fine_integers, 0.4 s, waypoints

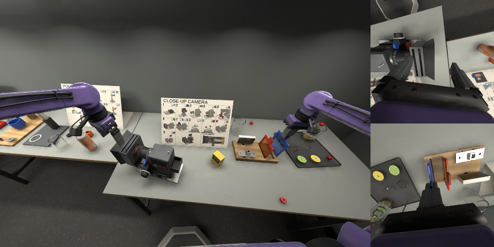R 515 -540 1038, 1 3 -100, 12 99 3, 4. L 481 300 1109, 0 0 -100, 50 86 0, 94. Base. Camera 132 -4 1536, 70 -3 -71, -4 -100 0
51531,-53992,103849,1869,31317,495,441,48053,30005,110939,-8179,-30309,35,9377,0,0,0

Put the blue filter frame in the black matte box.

50098,-50272,119260,1871,31346,490,48,48036,30028,110937,-8181,-30314,36,9400,0,0,3
